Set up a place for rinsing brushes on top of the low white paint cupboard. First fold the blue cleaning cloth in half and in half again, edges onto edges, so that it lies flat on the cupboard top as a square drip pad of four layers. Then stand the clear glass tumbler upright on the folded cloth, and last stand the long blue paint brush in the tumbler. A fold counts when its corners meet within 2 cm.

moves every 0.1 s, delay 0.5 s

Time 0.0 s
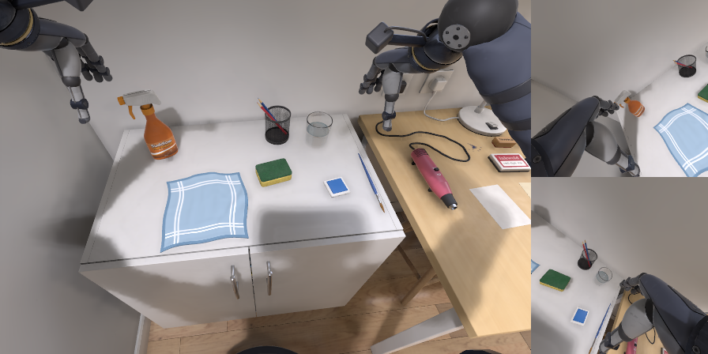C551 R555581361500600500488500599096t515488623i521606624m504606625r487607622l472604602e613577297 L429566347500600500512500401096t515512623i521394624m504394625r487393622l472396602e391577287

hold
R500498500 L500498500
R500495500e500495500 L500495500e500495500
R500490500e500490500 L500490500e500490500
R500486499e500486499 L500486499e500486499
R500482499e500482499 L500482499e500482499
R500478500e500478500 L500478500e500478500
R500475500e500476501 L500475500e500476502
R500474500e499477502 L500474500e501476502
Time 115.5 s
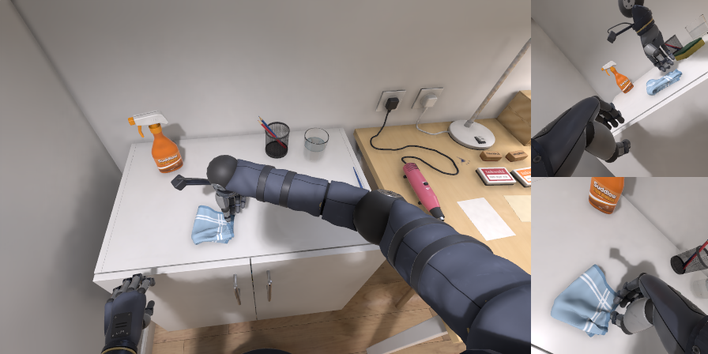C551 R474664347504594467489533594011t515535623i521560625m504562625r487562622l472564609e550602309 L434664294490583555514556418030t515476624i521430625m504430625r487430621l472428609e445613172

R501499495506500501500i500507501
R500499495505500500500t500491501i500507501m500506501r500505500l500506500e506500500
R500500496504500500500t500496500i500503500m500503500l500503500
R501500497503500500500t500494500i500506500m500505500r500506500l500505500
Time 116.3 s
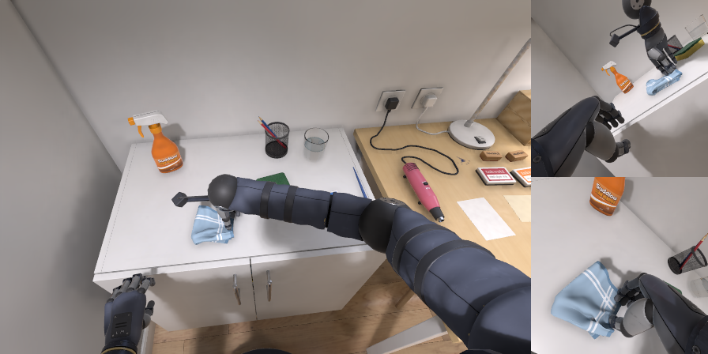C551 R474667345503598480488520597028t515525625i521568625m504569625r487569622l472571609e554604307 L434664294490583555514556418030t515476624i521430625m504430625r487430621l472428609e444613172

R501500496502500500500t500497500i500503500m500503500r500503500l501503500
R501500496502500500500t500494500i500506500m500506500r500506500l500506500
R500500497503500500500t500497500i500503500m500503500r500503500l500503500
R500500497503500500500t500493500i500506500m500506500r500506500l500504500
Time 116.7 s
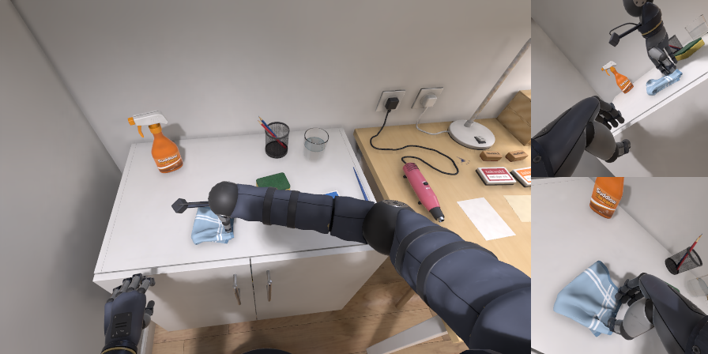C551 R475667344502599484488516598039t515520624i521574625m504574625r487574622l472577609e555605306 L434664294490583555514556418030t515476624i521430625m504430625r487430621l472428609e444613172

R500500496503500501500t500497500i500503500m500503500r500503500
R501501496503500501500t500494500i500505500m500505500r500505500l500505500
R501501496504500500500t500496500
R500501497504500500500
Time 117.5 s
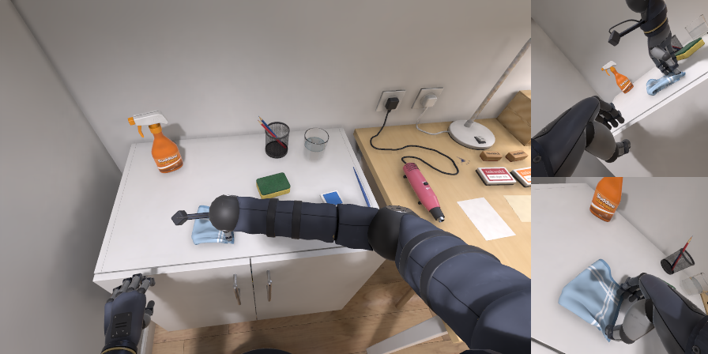C551 R475667341501600493488507599062t515509625i521585625m504585625r487585622l472588609e557607304 L434664294490583555514556418030t515476624i521430625m504430625r487430621l472428609e444613172

hold
R500498501496500500500
R500496503491500500500
R500493503490500499500
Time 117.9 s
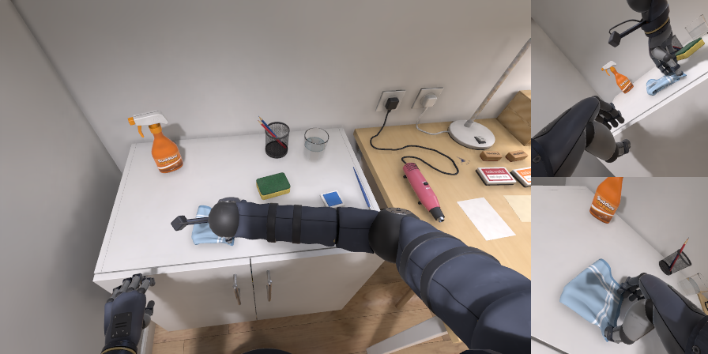C551 R475667341501600495488505599063t515507625i521586625m504586625r487586622l472588609e557608304 L434664294490583555514556418030t515476624i521430625m504430625r487430621l472428609e444613172

R500491502491500499500i500501500m500501500r500501500l500501500
R501485501
R504479501t500498500i500502500m501502500r500502500l500502499e505490507
R512479502503499500500
R521482503506498501500t500497500i500503500m500503500r500503500l500503499
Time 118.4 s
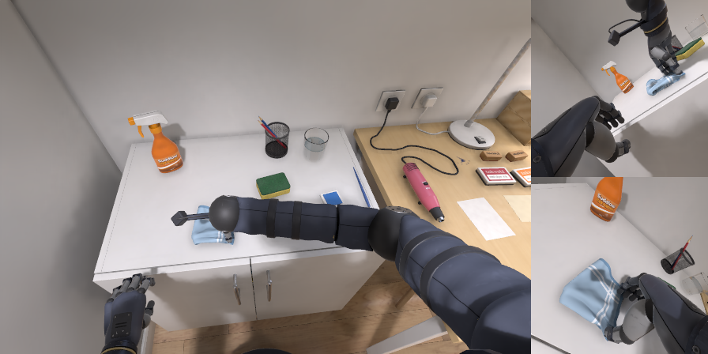C551 R475666341501599487488513598063t515507625i521586625m504586625r487586622l472588609e556606305 L434664294490583555514556418030t515476624i521430625m504430625r487430621l472428609e444613172

R530483503509497501500
R535484504510496502500t500497500i500503500m500503500r500503500l499504498
R530487503509497502500t500498500l500502499
R522491502507498501500e526494498
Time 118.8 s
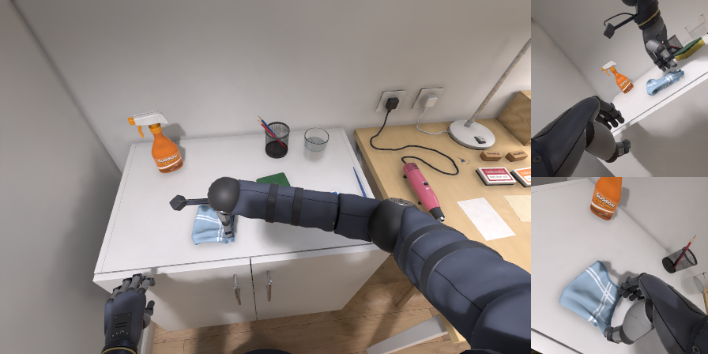C551 R476659341502598482488518598066t515507625i521587625m504587625r487588622l473589609e559603308 L434664294490583555514556418030t515476624i521430625m504430625r487430621l472428609e445614172

R511495501
hold
hold
hold
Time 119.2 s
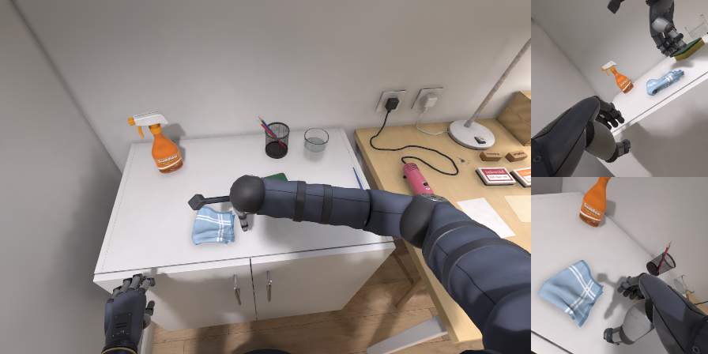C551 R490652344500600495483504598072t515504625i521590625m504590625r487591622l473591609e575601306 L434664294490583555514556418030t515476624i521430625m504430625r487430621l472428609e445614172

R506492509500499500500t500499500i500501500m500501500r500501500l499505498
R513482518t500496500i500503500m500504500r500504500l499506498
R519472528500499500500l499506498
R524466535500498500500t500496500i500504500m500504500r500504500l499506498
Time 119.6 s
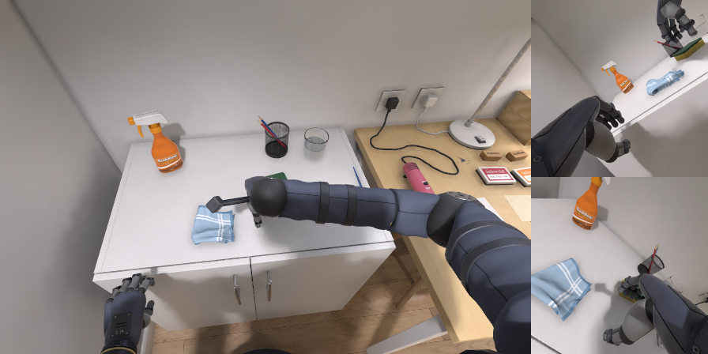C551 R494649344499600500482500598073t515503625i521591625m504591625r487591622l473589609e579600307 L434664294490583555514556418030t515476624i521430625m504430625r487430621l472428609e444613172

R527464541500498500500t500497500m500503500l500504498
R529466544500498500500t500496500i500505500m500504500r500504500l500504498e517473506
R531470546500497500500e514474505
R532473547t500496500i500504500m500504500r500505500l499505497e511478504
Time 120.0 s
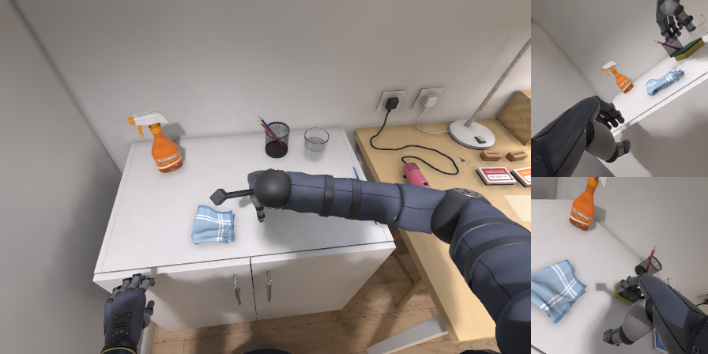C551 R497644349500600500481500598078t515500625i521593626m504593625r487594622l473593608e583595308 L434664294490583555514556418030t515476624i521430625m504430625r487430621l472428609e444613172

R533477548500498500500m500503500e506481505
R534481550t501496499i500503499m500505500r501504500l499506497
R535485551501498500500
R534488550501498499500t500497499i500504499m500504500r500503500l500505497
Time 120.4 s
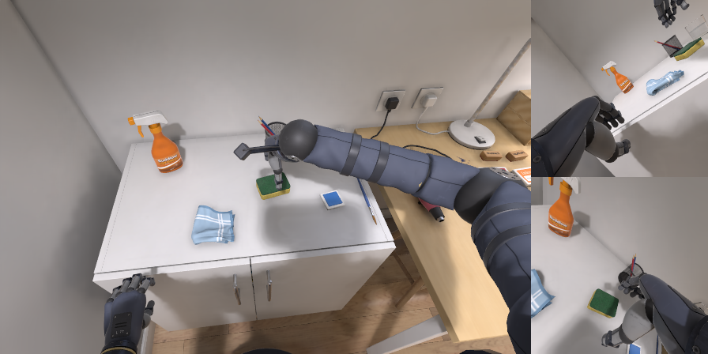C551 R509629368500600500477500597088t515495625i521598626m504598625r487598622l473596606e590584311 L434664294490583555514556418030t515476624i521430625m504430625r487430621l472428609e445613172

R533490548501498499500
R529491544t500498500r500502500l500502499
R522493534501499500500m500501500
R515496522
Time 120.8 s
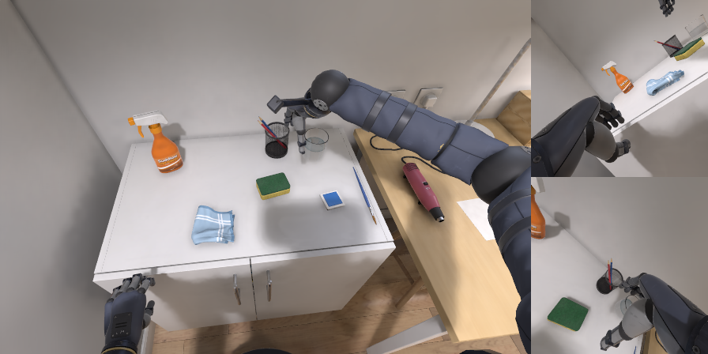C551 R524620390500600499474501597096t515491624i521602625m504603625r488603622l472600605e591577313 L434664294490583555514556418030t515476624i521430625m504430625r487430621l472428609e445614172

R508498511
hold
hold
hold
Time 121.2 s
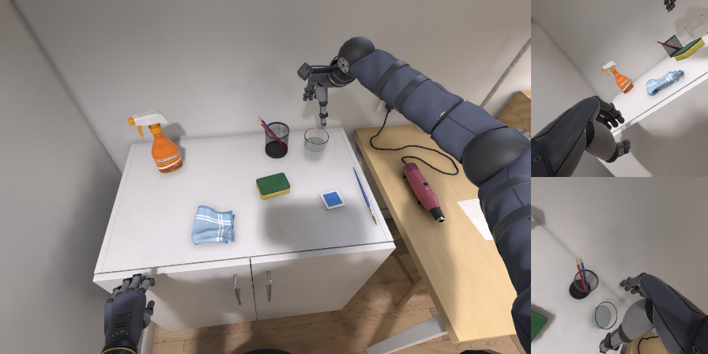C551 R538615410500600500472501596096t515488623i522606624m504606625r487606622l473602603e584572318 L434664294490583555514556418030t515476624i521430625m504430625r487430621l472428609e444613172

hold
R500505500e500502500 L500504500e500504500
R500512500e500509501 L500511500e500512500
R500518500e500518500 L500519500e501519500
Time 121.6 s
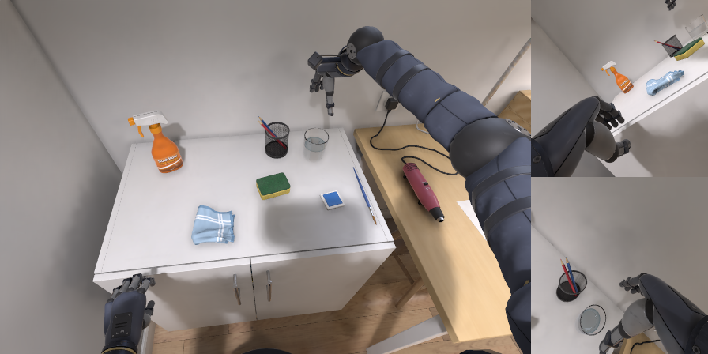C551 R541615414500600500471500596096t515488623i522606624m504606626r488607622l472604602e582571319 L434664294490583555514556418030t515476624i521430625m504430625r487430621l472428609e444613172

R500524500e499522500 L500524500e503522501
R500525500e499523500 L500525500e504522502
R500523500e499522500 L500523500e503521501
R500520500e500520500 L500520500e500520500
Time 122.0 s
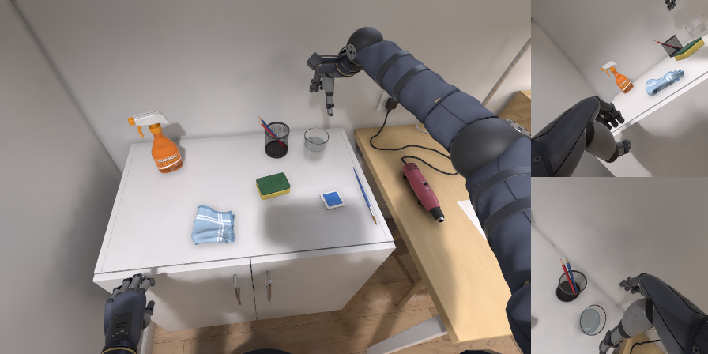C551 R541615414500600500471500596096t515488623i522606624m504606626r488607622l472604602e582572319 L434664294490583555514556418030t515476624i521430625m504430625r487430621l472428609e445615172

R500519500e500519500 L500519500e499520500
R500518500e500519500 L500519500e499520500
R500519500e500520500 L500519500e499520500
R500517500e500519500 L500517500e498519499
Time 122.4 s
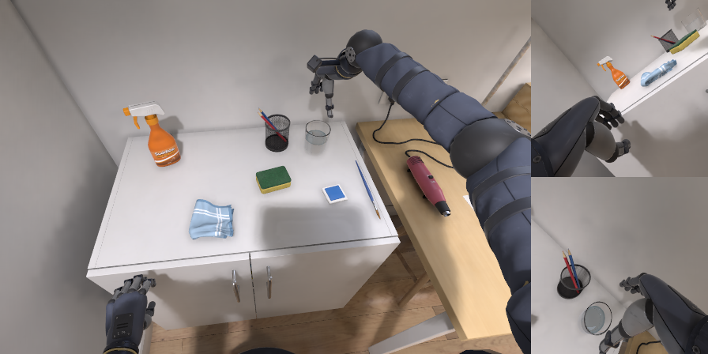C551 R541616414500600500471500596096t515488623i522606624m504606626r488607622l472604602e582573318 L434666294490583555514556418030t515476624i521430625m504430625r487430621l472428609e446615173

R500512499e500516501 L500512500e494517498
R499505499 L500505499e495509498
L500501499e499502499
R500499500 Le501499501
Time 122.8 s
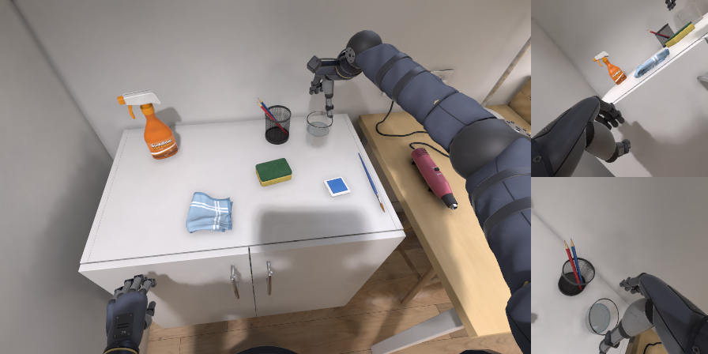C551 R541616414500600500471500596096t515488623i522606624m504606626r488607622l472604602e582572319 L434666295490583555514556418030t515476624i521430625m504430625r487430621l472428609e446615173

hold
hold
R500511500
R500519499499500500500
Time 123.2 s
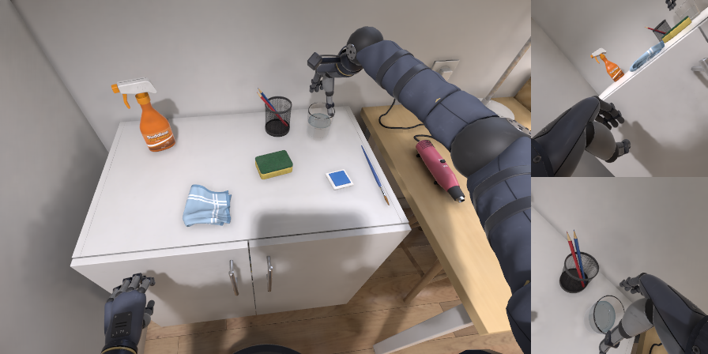C551 R541614414500600500471500596096t515488623i522606624m504606626r488607622l472604602e582570319 L434663294490583555514556418030t515476624i521430625m504430625r487430621l472428609e444613172

R500522499
R500521500
R500519500
R499516499
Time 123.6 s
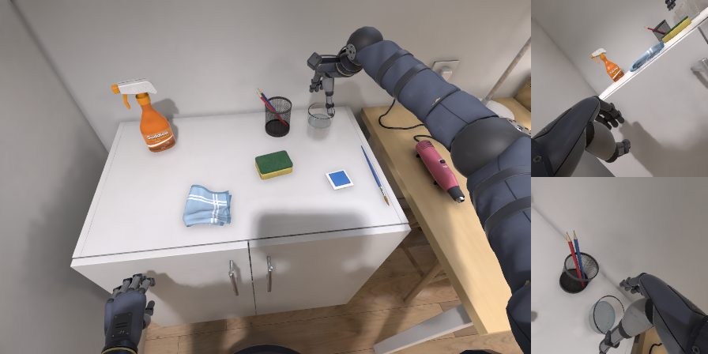C551 R541615414500600500471500596096t515488623i522606624m504606626r488607622l472604602e582571318 L434664294490583555514556418030t515476624i521430625m504430625r487430621l472428609e444613172

R499509500
R500503500
hold
Rt500508502i499496501m500496500r500496500l500497502
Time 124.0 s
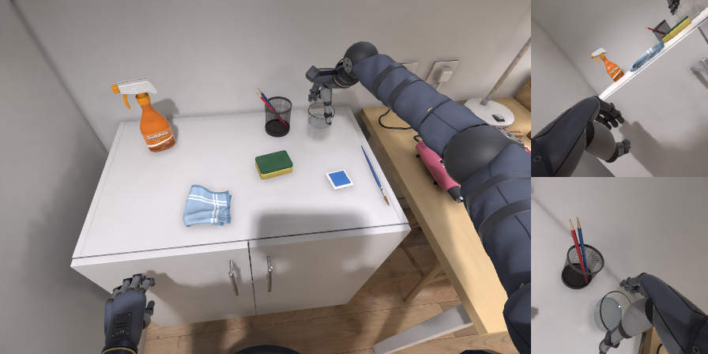C551 R541624414500600499471501596096t515488623i522606624m504606626r488607622l472604602e580575318 L434664294490583555514556418030t515476624i521430625m504430625r487430621l472428609e444613172

Rt500515502i499488501m500488500r500488500l500491505
Ri500486501
Rt500502501i500489500m500489500r500489499l500491504
Ri500500501m500499500r500496500l500497501
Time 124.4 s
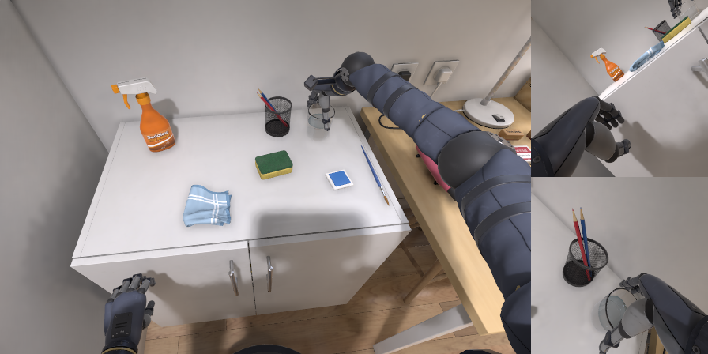C551 R540628414500600499471501596096t515488623i522606624m504606626r488607622l472604602e580576318 L434664294490583555514556418030t515476624i521430625m504430625r487430621l472428609e444613172

Rt500510503i500497501m500498500
Rt500520503i500493501m500497500
Rt500519502i500490501m500495500
Rt500515501i500489501m500493500r500499500
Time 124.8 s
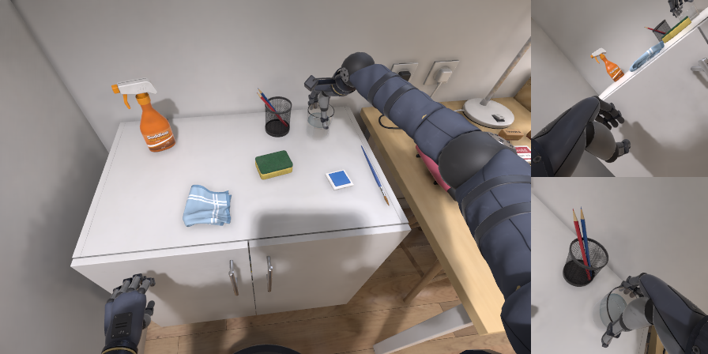C551 R541628414500600499471501596085t515496624i521594625m504597625r488594622l472594607e580576318 L434664294490583555514556418030t515476624i521430625m504430625r487430621l472428609e444613172

Rt500513500m500492500l501499501
hold
Ri499488500r500499500
Rt500512500m500492500r500498500
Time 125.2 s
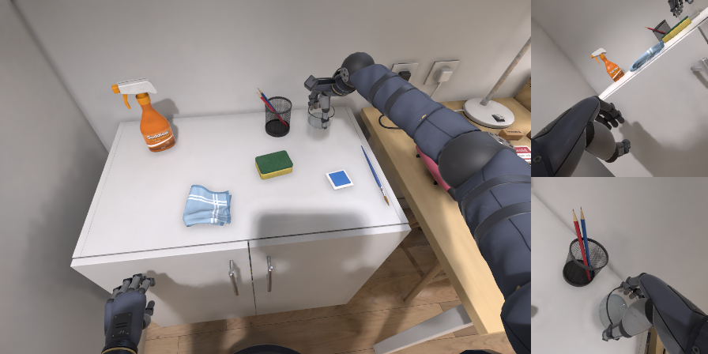C551 R541628414500600499471501596075t516505627i521593626m504596625r488592622l472593607e580577318 L434664294490583555514556418030t515476624i521430625m504430625r487430621l472428609e444613172

R500498499
R500490499t500514499i500489500m500492499r500498500l500498501
R499479498
R495466492t500516499i500489500r500498500
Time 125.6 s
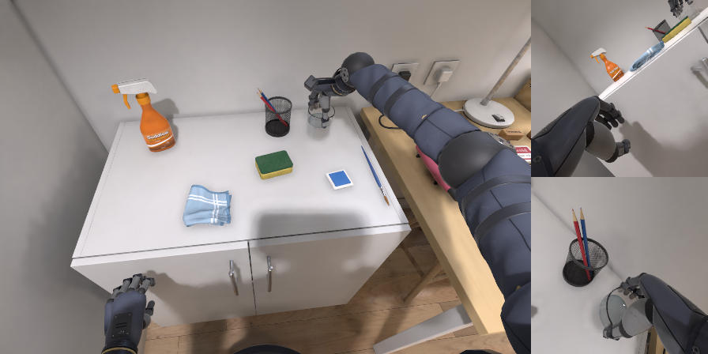C551 R541628414500600500471500596071t516506627i521591626m504594626r488591622l473592608e580576318 L434664294490583555514556418030t515476624i521430625m504430625r487430621l472428609e445613172

R490460482500499500500t500517499i499489499m500492499r500497500l500498501e518486497
R484468469500498500500e524490493
R478480459500497500500t500519499i499488500m500491500l500498500e525498489
R474490454500497500500e521502489
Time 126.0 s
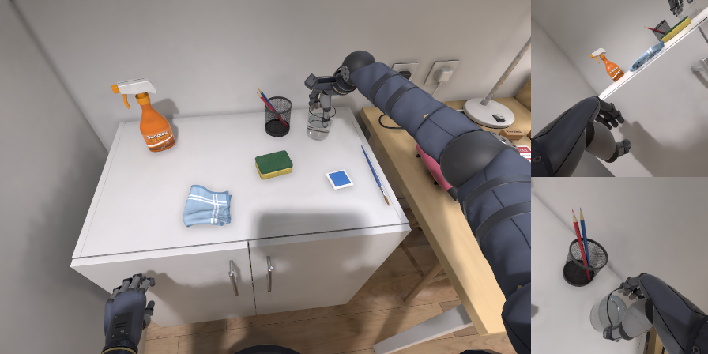C551 R540624413500600499471501596070t516506626i521589626m504592625r488589622l473591609e581575317 L434664294490583555514556418030t515476624i521430625m504430625r487430621l472428609e444613172

R472494454500497500500e514504492
R468496456499497500500e507504495
R464497458499497501500e500503499
R461497460e493503503
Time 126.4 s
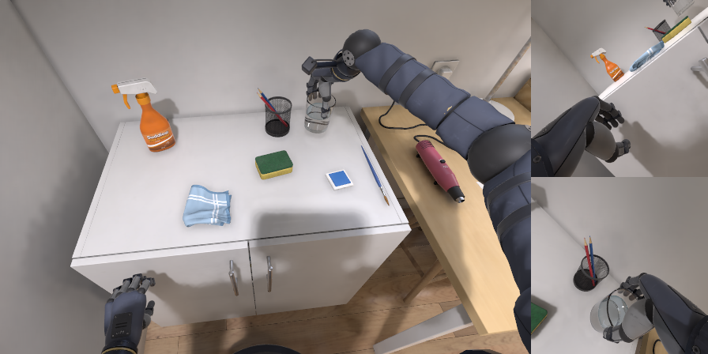C551 R534612401500600500469500595070t516505625i521589625m504592625r488588622l473588609e591572315 L434664294490583555514556418030t515476624i521430625m504430625r487430621l472428609e444613172

R460498462499498500500e487504506
R460498463499497500500e483504507
R460498463500497500500e480504508
R460499463500498500500e477506508
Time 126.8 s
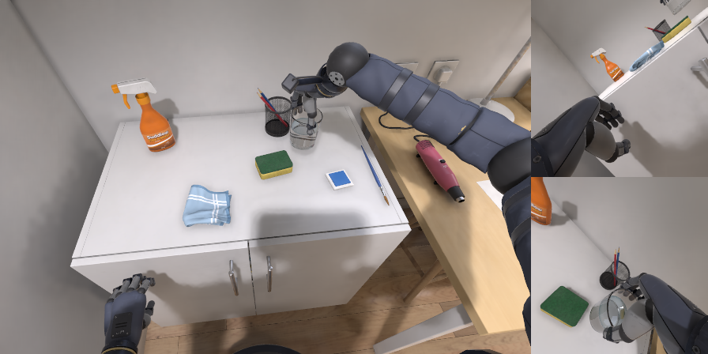C551 R520610382500600500465500594070t516505625i521588626m503591626r488588622l473588609e594574312 L434664294490583555514556418030t515476624i521430625m504430625r487430621l472428609e444613172

R460499464500498500500e473505509
R459499465500498500500e470503509
R458500466499497500500e466503509
R455502472499497500500e461504508
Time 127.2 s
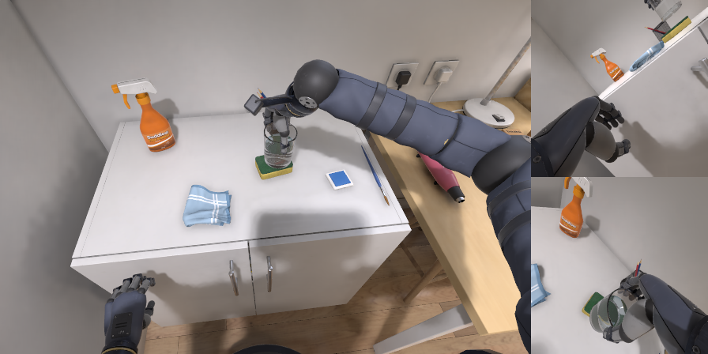C551 R503610365500600500462500592070t516505625i521588626m503591626r488588622l473588609e588576315 L434664294490583555514556418030t515476624i521430625m504430625r487430621l472428609e444613172

R453505480500497500500e457504506
R457511488500497500500e461505503
R465518494500498500500e469507500
R480520498
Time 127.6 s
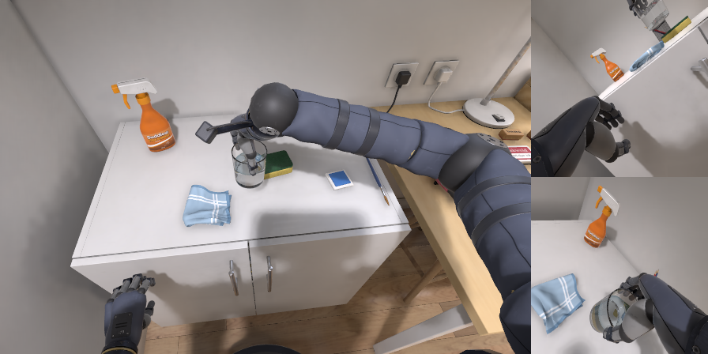C551 R485610349499600500459500591070t516505625i521588626m503591626r488588622l473588609e575578319 L434664294490583555514556418030t515476624i521430625m504430625r487430621l472428609e444613172

R493516499
R499509499t498519499m501492499r500498500
hold
hold
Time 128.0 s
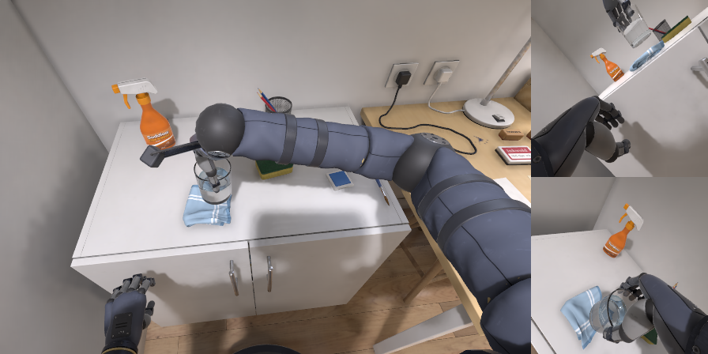C551 R467616343500600499455501589070t516505625i521588626m503591626r488588622l473588609e558580320 L434664294490583555514556418030t515476624i521430625m504430625r487430621l472428609e445613172

hold
hold
R501498500t501520499
hold
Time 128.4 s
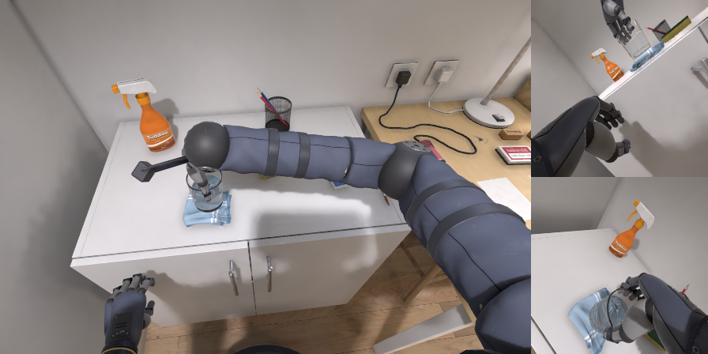C551 R464621343500600499455500589070t515505625i521588626m504591626r488588622l473588609e556583319 L434664294490583555514556418030t515476624i521430625m504430625r487430621l472428609e444613172

R500499500
R500502500501499500500
R500504500
R501504500
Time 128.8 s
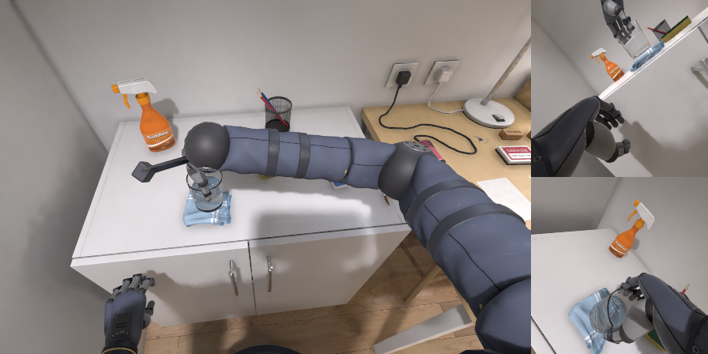C551 R464621343500600500455500589070t515505625i521588626m504591626r488588622l473588609e556583319 L434664294490583555514556418030t515476624i521430625m504430625r487430621l472428609e444613172

R500504500
R500504500
R500504500
R500504500
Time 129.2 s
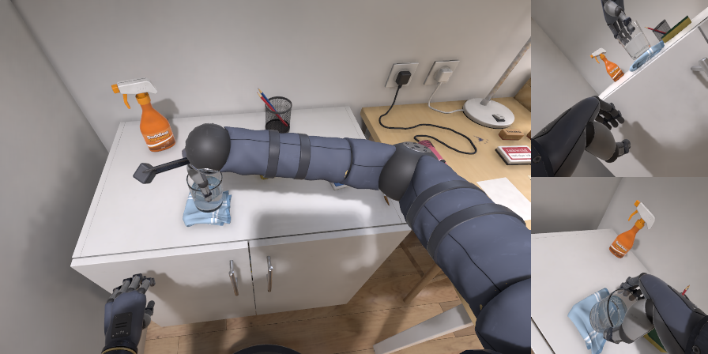C551 R464622343500600500454500589070t515505625i521588626m504591626r488588622l473588609e557584319 L434664294490583555514556418030t515476624i521430625m504430625r487430621l472428609e444613172

R500504499
R500504499
R500504499
R500504500
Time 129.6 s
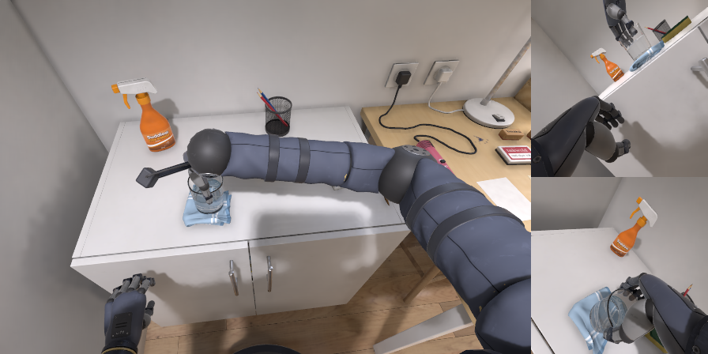C551 R464624343500600500454500589070t515505625i521588626m504591626r488588622l473588609e557585318 L434664294490583555514556418030t515476624i521430625m504430625r487430621l472428609e445613172

R500503500
R501502500
hold
hold
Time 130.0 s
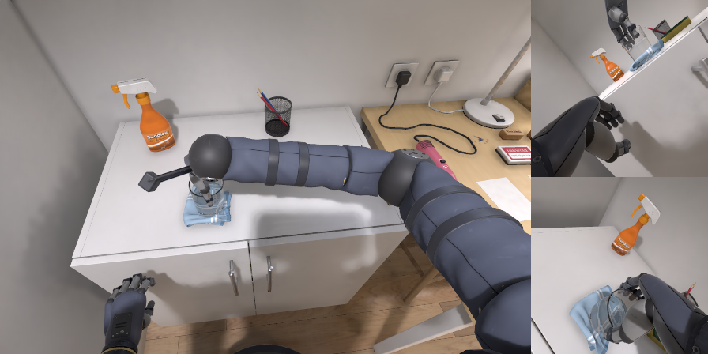C551 R464627343499600500454499589070t515505625i521588626m504591626r488588622l473588609e557586318 L434664294490583555514556418030t515476624i521430625m504430625r487430621l472428609e444613172

R500499500
hold
hold
hold
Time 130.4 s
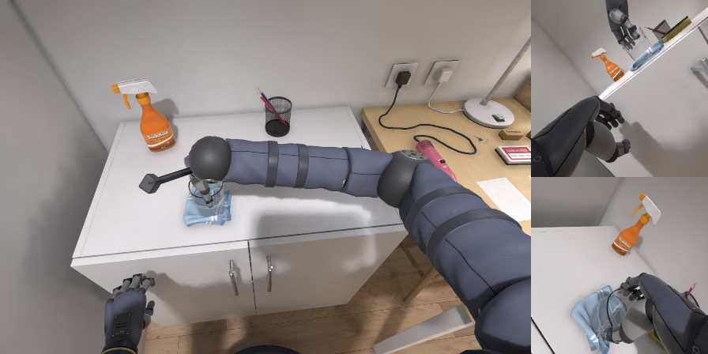C551 R464627344499600501454499589070t515505625i521588626m504591625r488588622l473588609e557586318 L434664294490583555514556418030t515476624i521430625m504430625r487430621l472428609e445613172

hold
hold
R501501500t500510500i500494500m500496500r500499500
Rt500501500i500500501m500499500r500500501
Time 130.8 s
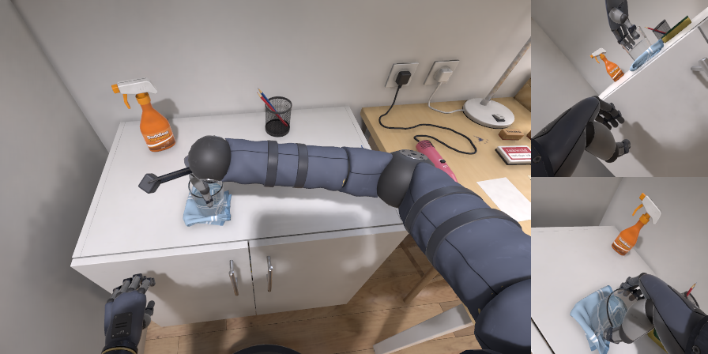C551 R464627343500600500454499589070t515505625i521588626m504591625r488588622l473588609e557586318 L434664294490583555514556418030t515476624i521430625m504430625r487430621l472428609e445613172

R501500500t500499500i500502500m500502500r500502500l500502500
Rt500498500i500503500m500503500r500503500l500503500
Rt500497500i500503500m500504500r500504499l500503499
Rt499491500i500509500m500508500r500512500l500509496
